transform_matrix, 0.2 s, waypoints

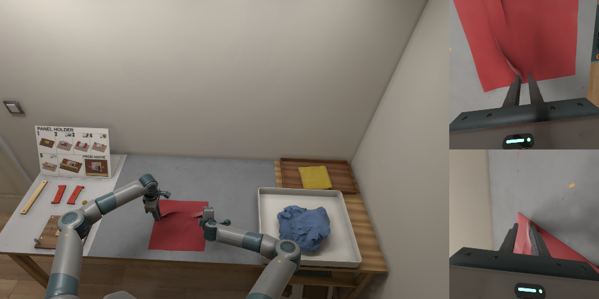R 753 -108 36, 77 22 -60, -61 -2 -79, 34. L 708 132 37, -5 -4 -100, -100 -1 5, 20. Base. Camera -101 -236 1349, 71 3 -70, 5 -100 2
right matrix: 0.183 -0.613 0.769 0.753 -0.976 -0.020 0.216 -0.108 -0.117 -0.790 -0.602 0.036; gripper: 0.034
left matrix: 0.014 -0.999 -0.048 0.708 -0.999 -0.013 -0.036 0.132 0.035 0.048 -0.998 0.037; gripper: 0.020
base: 0.000 0.000 0.000

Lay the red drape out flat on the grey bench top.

right matrix: 0.183 -0.611 0.770 0.753 -0.976 -0.019 0.216 -0.108 -0.117 -0.792 -0.600 0.036
left matrix: 0.018 -0.999 -0.044 0.715 -0.999 -0.017 -0.033 0.131 0.032 0.045 -0.998 0.036
